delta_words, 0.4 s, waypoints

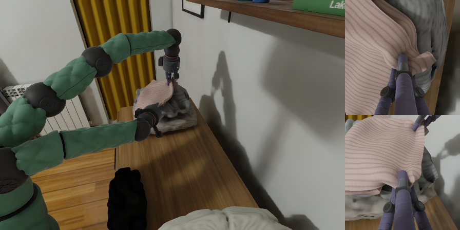R -82 462 698, 18 25 95, 63 -78 8, 9. L -26 428 877, -8 97 23, 74 -9 66, 11. Camera 645, -2 59 81, 100 3 0

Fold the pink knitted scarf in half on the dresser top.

R right 28 down 31 near 9 tipnear 6 cw 6 tipright 5 close 3 L right 33 down 34 near 10 tipnear 1 cw 1 tipright 3 close 4
